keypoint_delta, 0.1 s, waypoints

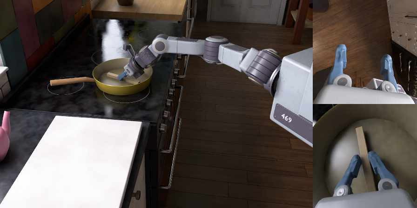R -143 709 1281, -62 70 36, 50 0 87, 14. L 398 434 274, -14 99 0, -70 -10 71, 72. Base. Camera 733, 0 55 83, 100 0 0

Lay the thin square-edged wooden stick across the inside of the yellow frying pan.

R501505501505498510491499486 L500500500 B500500500
